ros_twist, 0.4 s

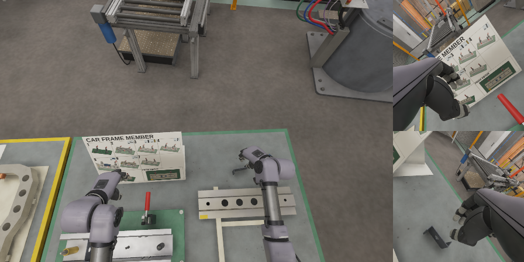R 471 -226 148, 0 1 -100, 86 51 0, 18, tips 15 30 125, 22 63 126, 5 64 125, -11 40 66, -27 38 59. L 341 281 262, 0 0 -100, -100 0 0, 44, tips 15 -17 124, 23 -76 125, 5 -76 125, -11 -40 66, -27 -37 59. Base. Head 0 64. Camera 222 0 985, 44 0 -90, 0 -100 0

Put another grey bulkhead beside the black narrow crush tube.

right_twist: {linear: {x: -0.001, y: -0.001, z: -0.107}, angular: {x: -0.02, y: 0.01, z: -0.63}}
right_gripper: {position: 0.018}
right_thumb: {thumb_x: 0.000, thumb_y: 0.000, thumb_z: 0.000}
right_index: {index_x: 0.000, index_y: 0.000, index_z: 0.000}
right_middle: {middle_x: 0.000, middle_y: 0.000, middle_z: 0.000}
right_ring: {ring_x: 0.000, ring_y: 0.000, ring_z: 0.000}
right_little: {little_x: 0.000, little_y: 0.000, little_z: 0.000}
left_twist: {linear: {x: 0.000, y: 0.000, z: 0.000}, angular: {x: 0.00, y: 0.00, z: 0.00}}
left_gripper: {position: 0.044}
left_thumb: {thumb_x: 0.000, thumb_y: 0.000, thumb_z: 0.000}
left_index: {index_x: 0.000, index_y: 0.000, index_z: 0.000}
left_middle: {middle_x: 0.000, middle_y: 0.000, middle_z: 0.000}
left_ring: {ring_x: 0.000, ring_y: 0.000, ring_z: 0.000}
left_little: {little_x: 0.000, little_y: 0.000, little_z: 0.000}
cmd_vel: {linear: {x: 0.000, y: 0.000}, angular: {z: 0.000}}
head: {pan: 0.00, tilt: 0.00}
